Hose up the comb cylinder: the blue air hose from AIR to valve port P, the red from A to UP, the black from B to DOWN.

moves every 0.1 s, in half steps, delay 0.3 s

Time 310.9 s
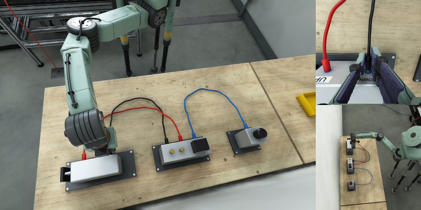C565 R469655280500600502598500520011e446610365

hold
hold
R500502498
R499502506
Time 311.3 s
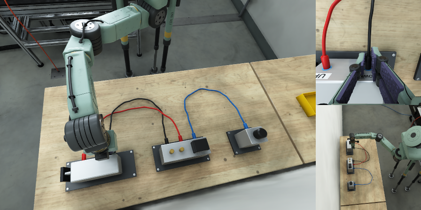C565 R469655278500600503598500520011e449610363

R499500508
hold
R501500506502500500500
hold
R499500506502500500523
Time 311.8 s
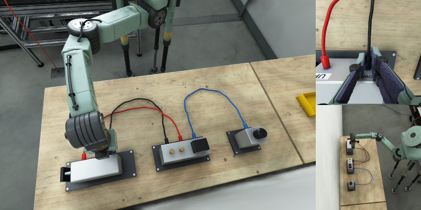C565 R469655278500600500598500520011e447611364

R499500504
R500500500
hold
hold
hold
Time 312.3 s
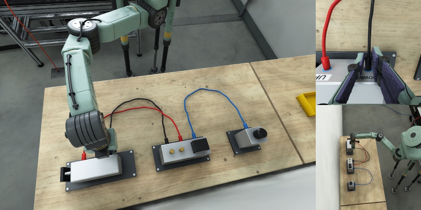C565 R469655279500600500598500519020e447611365

hold
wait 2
R499486506500500500525
R497470518e492478515
R492446537e479466529
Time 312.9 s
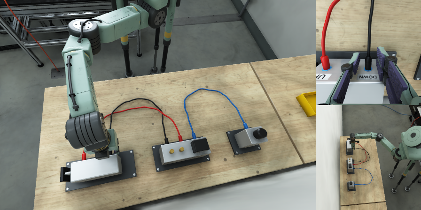C565 R469655278500600501598500519035e448611364

R488428555e471458544
R484420576
R482424590
R481434594
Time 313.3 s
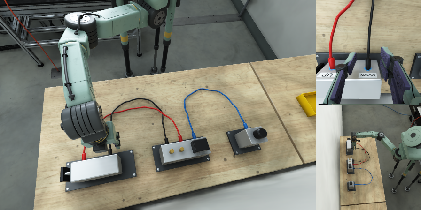C565 R468647283500600500598500519054e446607367

R482444588500500498500e461472571
R488460567e473476557
R493474543
R497488522
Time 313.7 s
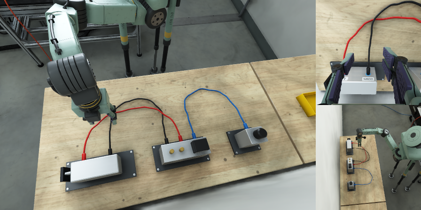C565 R464633301499600500598501519060e436600381

R499498506502500500500
hold
R500500500
hold
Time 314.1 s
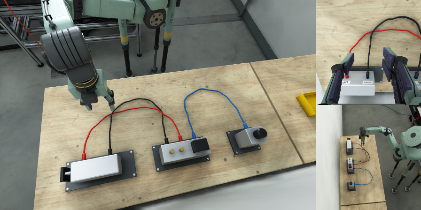C565 R463628309500600500598500519060e432596389

hold
hold
hold
hold
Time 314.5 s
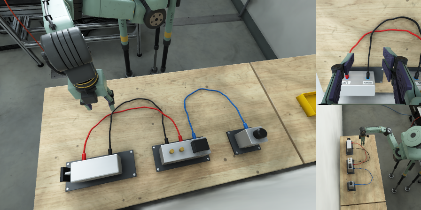C565 R463628309500600500598500519060e432596389

hold
hold
hold
hold
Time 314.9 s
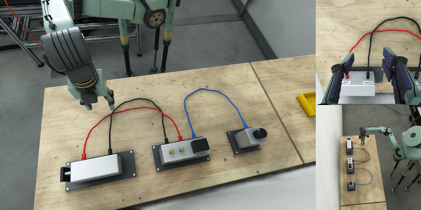C565 R463628309500600500598500519060e432596389

done
